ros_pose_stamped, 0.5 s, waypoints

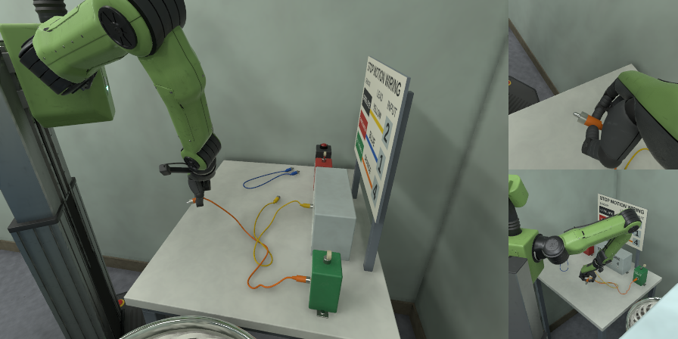R 312 -235 984, -1 -1 -100, 8 100 -1, 2, tips 18 34 106, 18 57 108, 7 44 63, -10 43 56. Base. Camera 237 -893 1406, 30 84 -45, 94 -35 -2
pose: {position: {x: 0.3122, y: -0.2350, z: 0.9842}, orientation: {x: -0.042, y: -0.999, z: 0.005, w: 0.002}}
gripper: {position: 0.0019}
thumb: {thumb_x: 0.0179, thumb_y: 0.0338, thumb_z: 0.1061}
index: {index_x: 0.0184, index_y: 0.0570, index_z: 0.1080}
middle: {middle_x: 0.0066, middle_y: 0.0445, middle_z: 0.0631}
ring: {ring_x: -0.0099, ring_y: 0.0426, ring_z: 0.0559}
base: {forward: 0.0000, left: 0.0000, turn_left: 0.000}

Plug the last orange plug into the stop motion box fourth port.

pose: {position: {x: 0.3327, y: -0.2398, z: 0.9868}, orientation: {x: -0.212, y: -0.976, z: -0.039, w: -0.037}}
gripper: {position: 0.0003}
thumb: {thumb_x: 0.0179, thumb_y: 0.0397, thumb_z: 0.1027}
index: {index_x: 0.0200, index_y: 0.0491, index_z: 0.1033}
middle: {middle_x: 0.0067, middle_y: 0.0445, middle_z: 0.0630}
ring: {ring_x: -0.0099, ring_y: 0.0426, ring_z: 0.0558}
